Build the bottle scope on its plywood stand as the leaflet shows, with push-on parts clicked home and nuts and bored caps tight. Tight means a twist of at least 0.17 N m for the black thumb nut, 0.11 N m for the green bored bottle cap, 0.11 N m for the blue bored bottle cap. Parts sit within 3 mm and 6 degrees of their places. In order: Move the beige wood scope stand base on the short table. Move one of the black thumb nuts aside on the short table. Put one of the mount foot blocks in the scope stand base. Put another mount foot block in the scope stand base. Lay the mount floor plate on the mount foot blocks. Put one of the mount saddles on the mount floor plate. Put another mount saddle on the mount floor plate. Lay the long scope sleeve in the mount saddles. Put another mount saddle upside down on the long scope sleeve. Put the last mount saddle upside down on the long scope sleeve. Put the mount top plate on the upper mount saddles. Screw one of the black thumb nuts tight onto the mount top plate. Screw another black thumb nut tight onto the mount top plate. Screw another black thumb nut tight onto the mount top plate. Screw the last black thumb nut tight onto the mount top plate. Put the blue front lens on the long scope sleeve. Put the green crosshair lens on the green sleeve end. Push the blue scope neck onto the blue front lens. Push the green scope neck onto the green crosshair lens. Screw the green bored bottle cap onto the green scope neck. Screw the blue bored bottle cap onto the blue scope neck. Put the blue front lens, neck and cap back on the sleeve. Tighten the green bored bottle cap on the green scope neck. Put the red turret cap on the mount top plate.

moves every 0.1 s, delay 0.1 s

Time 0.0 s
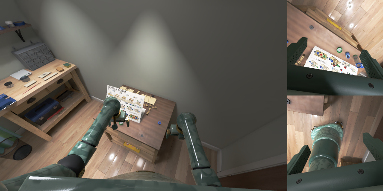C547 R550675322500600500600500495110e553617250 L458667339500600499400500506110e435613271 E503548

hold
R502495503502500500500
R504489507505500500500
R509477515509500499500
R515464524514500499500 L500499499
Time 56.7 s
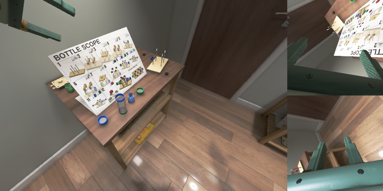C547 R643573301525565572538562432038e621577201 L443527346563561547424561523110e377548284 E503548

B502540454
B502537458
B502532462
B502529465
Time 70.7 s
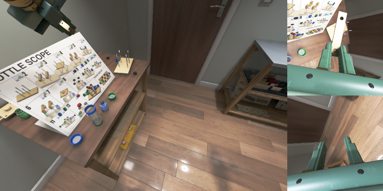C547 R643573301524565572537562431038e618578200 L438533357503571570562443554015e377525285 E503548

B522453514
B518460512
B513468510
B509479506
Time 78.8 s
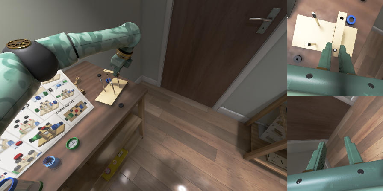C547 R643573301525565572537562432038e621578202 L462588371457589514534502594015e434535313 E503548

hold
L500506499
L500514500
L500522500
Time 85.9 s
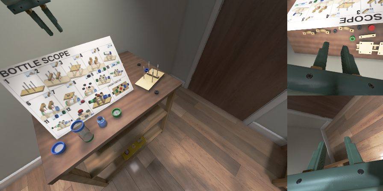C547 R643573301525565572538563432038e621578202 L413538369517597518416524451026e392506289 E503548

L476509496497469492500
L475521495496469491500
L473532494495469489500e475522487
L473542493495470489500e474526487
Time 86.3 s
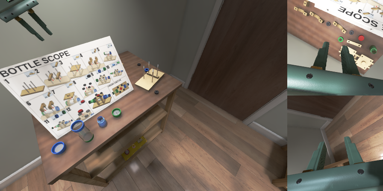C547 R643573301524565572537563432038e621578202 L402545367520596522452529417026e383512284 E503548

L475546493495470489500e476525484
L478548493495469489500e479523485
L478548494494470489500e483522486
L477548494494470489500e486520487
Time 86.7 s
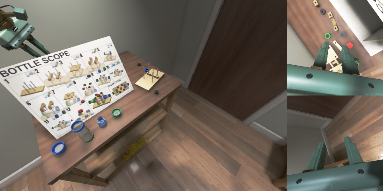C547 R643573301525565572537563432038e621578202 L393563365524594524494527404026e376520279 E503548

L477548494495469489500e487520487
L477547494495470489500e489521488
L476548493495470489500e491521491
L478545494495472490500e493520491
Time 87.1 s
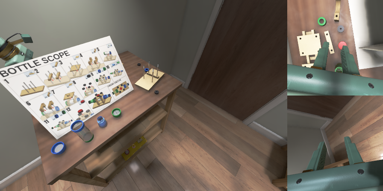C547 R643573301525565572538563432038e621577202 L381587362528592529547513413026e370531273 E503548

L481540495496475491500e496515495
L486529496497481493500e497511497
L491516497498488496500
L495508498
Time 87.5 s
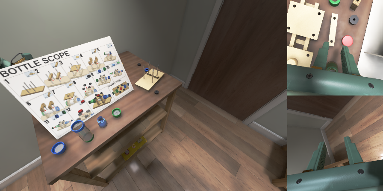C547 R643573301525564572538562432038e621578202 L374602360529590533573501432026e369536272 E503548

L499502500500499500500
hold
L500499500
L500500500
L501504502
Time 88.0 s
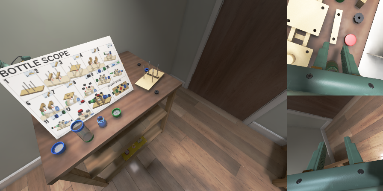C547 R643573301525565572538562432038e621577202 L373604359528590533576500435026e369536272 E503548

L503510504
L504515507
L504517508
L504515506
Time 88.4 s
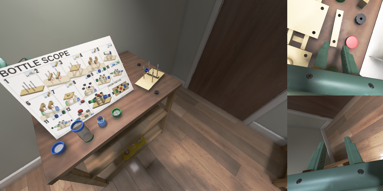C547 R643573301525565572537562432038e621577202 L374609362528590533576500435026e371539276 E503548

L503512504
L502509504
L503508503
hold
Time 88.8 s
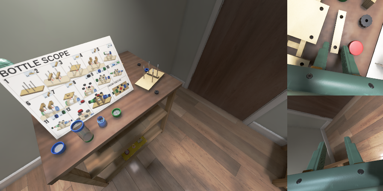C547 R643573301525565572537562432038e621577202 L376615364528590533576500435026e373541279 E503548

L500501500
hold
L500499500500500500474
hold
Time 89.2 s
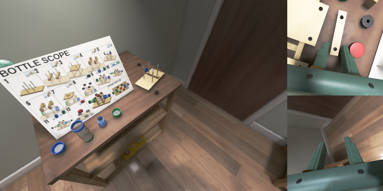C547 R643573301525565572538562432038e621577202 L376615364528590533576500435026e373541279 E503548

hold
hold
L500497500
L500492500
L500485499
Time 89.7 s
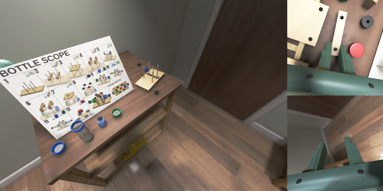C547 R643573301525565572538562432038e621577202 L376615364528590533576500435015e373541279 E503548

L500478499
L500477499
L500482499
L500489500
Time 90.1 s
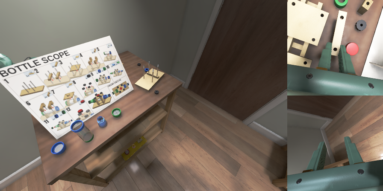C547 R643573301525564572538563432038e621577202 L376606364528590533576500435015e371537276 E503548

L500495500
hold
hold
hold
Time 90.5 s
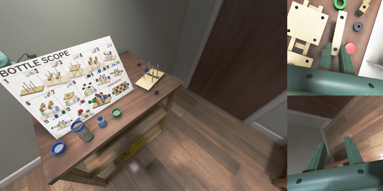C547 R643573301525565572538563432038e621577202 L376604364528590533576500435015e371537276 E503548

hold
hold
L500500499
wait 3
L500492499500501501500
L500483498501503502500
L499468497501507505500
L499455497500510507500
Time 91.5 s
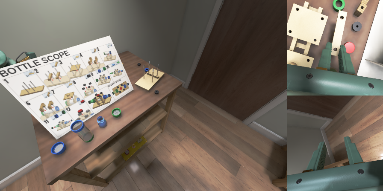C547 R643573301525565572538562432038e621577202 L376601364528590533575501434015e371536275 E503548

L498447497499512508500
L498443497500512509500
L498441496500513509500
L498441496500513509500
